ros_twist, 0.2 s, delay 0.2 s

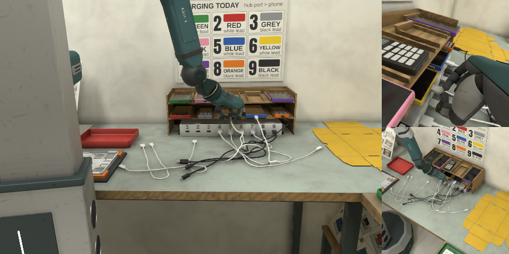R 272 -549 886, 46 -12 -88, -25 -97 0, 0, tips 16 35 106, 19 56 108, 7 45 63. Base. Camera -741 -264 1178, 95 -14 -29, -15 -99 -3

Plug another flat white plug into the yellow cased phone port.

twist: {linear: {x: -0.019, y: 0.004, z: 0.001}, angular: {x: 0.04, y: 0.00, z: -0.02}}
gripper: {position: 0.000}
thumb: {thumb_x: 0.000, thumb_y: 0.000, thumb_z: 0.000}
index: {index_x: 0.000, index_y: 0.000, index_z: 0.000}
middle: {middle_x: 0.000, middle_y: 0.000, middle_z: 0.000}
cmd_vel: {linear: {x: 0.001, y: 0.000}, angular: {z: 0.01}}
